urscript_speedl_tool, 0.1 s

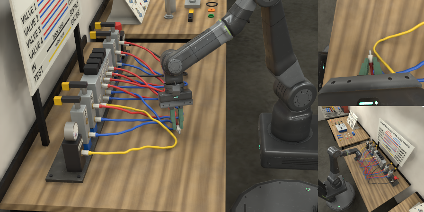R 16 981 1385, 5 95 -31, -99 0 -16, 13. Base. Camera 1025, -3 54 84, 100 5 0

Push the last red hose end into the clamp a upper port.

speedl(in_tool([0.021, -0.006, -0.048, 0.00, 0.00, 0.00]), a=5)
rq_move(255)
set_base([0.000, 0.000, 0.00])
